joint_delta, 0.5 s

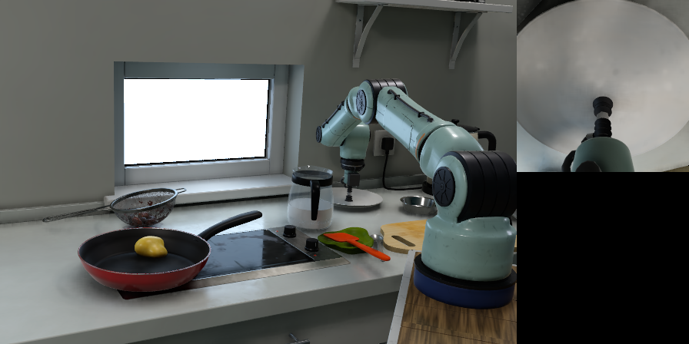R joints 59 71 -4 47 4 62 3, 573 -740 7, 0 0 -100, -91 -42 0, 0. Camera 318 1025 497, 29 -93 -23, -95 -30 5

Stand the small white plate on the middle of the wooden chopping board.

R499433489577511491488500
